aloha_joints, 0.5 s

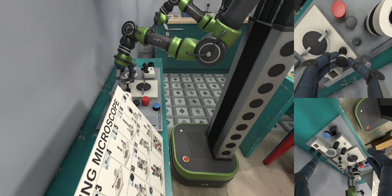R joints 20 -20 140 9 -78 -162, 391 -265 1022, 17 30 -94, -87 49 0, 110, tips 0 -64 146, 12 63 147, -12 63 147. L joints -25 13 87 -35 -87 -112, 547 68 898, -3 -4 -100, 70 71 -5, 16, tips 0 16 144, 12 -17 146, -12 -17 146. Torso joints 714. Base. Camera 394 696 1279, 6 -78 -62, -100 -6 -2
[-0.431, 0.230, 1.525, -0.607, -1.513, -1.951, 0.13, 0.000, 0.016, 0.144, 0.012, -0.017, 0.146, -0.012, -0.017, 0.146, 0.353, -0.343, 2.450, 0.165, -1.355, -2.822, 0.87, 0.000, -0.064, 0.146, 0.012, 0.063, 0.147, -0.012, 0.063, 0.147, 0.714, 0.000, 0.000, 0.000]

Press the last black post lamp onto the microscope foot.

[-0.432, 0.229, 1.478, -0.606, -1.471, -1.929, 0.01, 0.000, 0.002, 0.139, 0.012, -0.004, 0.141, -0.012, -0.005, 0.142, 0.353, -0.343, 2.450, 0.165, -1.355, -2.822, 0.87, 0.000, -0.064, 0.146, 0.012, 0.063, 0.147, -0.012, 0.063, 0.147, 0.714, 0.000, 0.000, 0.000]
